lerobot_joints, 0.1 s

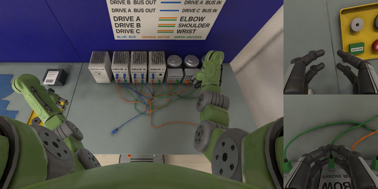R joints 21 26 31 33 143 111 33, 574 -390 899, -4 0 -100, 1 100 0, 0, tips 18 -4 147, 18 5 146, -18 14 146, -18 -12 145. L joints 45 -9 61 51 46 -127 -100, 396 501 943, 2 -1 -100, 18 98 -1, 28, tips 19 22 146, 18 -22 146, -18 -23 147, -18 22 146. Torso joints 822. Base. Head 0 62. Camera 100 0 1649, 47 0 -88, 0 -100 0
{"right_j1.pos": 21.0, "right_j2.pos": 25.7, "right_j3.pos": 30.5, "right_j4.pos": 32.9, "right_j5.pos": 143.1, "right_j6.pos": 111.3, "right_j7.pos": 33.1, "right_grip.pos": 0, "right_thumb_x.pos": 18.2, "right_thumb_y.pos": -4.2, "right_thumb_z.pos": 146.9, "right_index_x.pos": 18.4, "right_index_y.pos": 4.7, "right_index_z.pos": 146.2, "right_middle_x.pos": -18.4, "right_middle_y.pos": 14.2, "right_middle_z.pos": 145.8, "right_ring_x.pos": -18.4, "right_ring_y.pos": -11.9, "right_ring_z.pos": 145.4, "left_j1.pos": 44.9, "left_j2.pos": -9.4, "left_j3.pos": 61.0, "left_j4.pos": 50.6, "left_j5.pos": 46.5, "left_j6.pos": -126.9, "left_j7.pos": -99.8, "left_grip.pos": 22, "left_thumb_x.pos": 18.9, "left_thumb_y.pos": 21.7, "left_thumb_z.pos": 146.4, "left_index_x.pos": 18.4, "left_index_y.pos": -21.9, "left_index_z.pos": 146.5, "left_middle_x.pos": -18.4, "left_middle_y.pos": -22.7, "left_middle_z.pos": 146.9, "left_ring_x.pos": -18.4, "left_ring_y.pos": 22.3, "left_ring_z.pos": 146.5, "t1.pos": 821.8, "forward.pos": 0.0, "left.pos": 0.0, "turn_left.pos": 0.0, "pan.pos": 0.1, "tilt.pos": 61.9}

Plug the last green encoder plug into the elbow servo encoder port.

{"right_j1.pos": 20.9, "right_j2.pos": 27.0, "right_j3.pos": 29.2, "right_j4.pos": 32.3, "right_j5.pos": 143.7, "right_j6.pos": 110.1, "right_j7.pos": 33.8, "right_grip.pos": 0, "right_thumb_x.pos": 18.2, "right_thumb_y.pos": 28.8, "right_thumb_z.pos": 123.4, "right_index_x.pos": 18.4, "right_index_y.pos": -37.3, "right_index_z.pos": 112.3, "right_middle_x.pos": -18.4, "right_middle_y.pos": -28.8, "right_middle_z.pos": 115.5, "right_ring_x.pos": -18.4, "right_ring_y.pos": 29.7, "right_ring_z.pos": 115.8, "left_j1.pos": 44.9, "left_j2.pos": -9.4, "left_j3.pos": 61.0, "left_j4.pos": 50.6, "left_j5.pos": 46.5, "left_j6.pos": -127.0, "left_j7.pos": -99.8, "left_grip.pos": 22, "left_thumb_x.pos": 18.9, "left_thumb_y.pos": 21.7, "left_thumb_z.pos": 146.3, "left_index_x.pos": 18.4, "left_index_y.pos": -21.6, "left_index_z.pos": 147.0, "left_middle_x.pos": -18.4, "left_middle_y.pos": -22.7, "left_middle_z.pos": 147.1, "left_ring_x.pos": -18.4, "left_ring_y.pos": 22.9, "left_ring_z.pos": 146.0, "t1.pos": 821.8, "forward.pos": 0.0, "left.pos": 0.0, "turn_left.pos": 0.0, "pan.pos": 0.1, "tilt.pos": 61.8}
